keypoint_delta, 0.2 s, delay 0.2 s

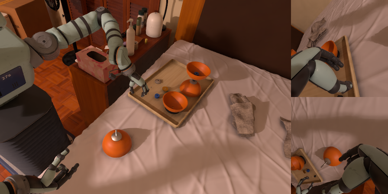R -164 484 188, 52 0 85, 15 98 -10, 45, tips 13 0 105, 13 78 106, 5 37 63. L 16 591 562, 0 100 0, -96 0 27, 36, tips 13 -16 104, 18 -64 105, 4 -66 105. Base. Camera 687, 7 74 67, 100 -9 0

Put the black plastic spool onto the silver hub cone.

R500500500501505500499496500t500501500i500500500m500500500 L525535560502499496494500504t500498500i500502500m500502500 B500500500
